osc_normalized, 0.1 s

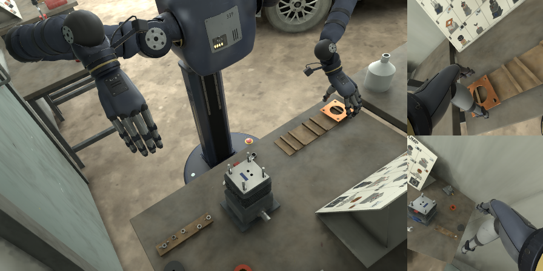R 411 -396 445, 0 0 -100, 100 0 0, 96, tips 15 -12 123, 21 106 124, 4 106 125, -13 107 122, -28 104 102. L 373 299 42, 0 0 -100, -100 -6 0, 96, tips 15 13 123, 21 -105 125, 4 -107 125, -12 -108 121, -29 -105 102. Base. Camera 894 -457 894, -63 25 -74, 52 84 -16

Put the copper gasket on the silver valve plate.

[0.000, 0.000, 0.000, 0.000, 0.000, 0.000, -1.00, 0.000, 0.000, 0.000, 0.000, 0.000, 0.000, 0.000, 0.000, 0.000, 0.000, 0.000, 0.000, 0.000, 0.000, 0.000, -0.002, 0.005, -0.016, -0.004, -0.009, 0.000, -1.00, 0.000, 0.000, 0.000, 0.000, 0.000, 0.000, 0.000, 0.000, 0.000, 0.000, 0.000, 0.000, 0.000, 0.000, 0.000, 0.000, 0.000, 0.000]
